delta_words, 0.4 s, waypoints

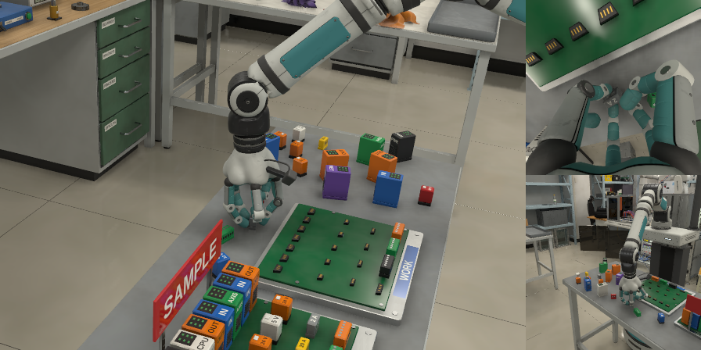R 36 678 1140, 12 99 -2, -98 12 14, 21, tips 0 -17 147, 26 -8 109, 11 15 147, -11 16 147, -25 -8 108. Base. Camera 685, 4 46 89, 100 -8 0

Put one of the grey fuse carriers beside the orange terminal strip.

R close 21t500504499i500500500m496495499r503495499l500500501 B500500500
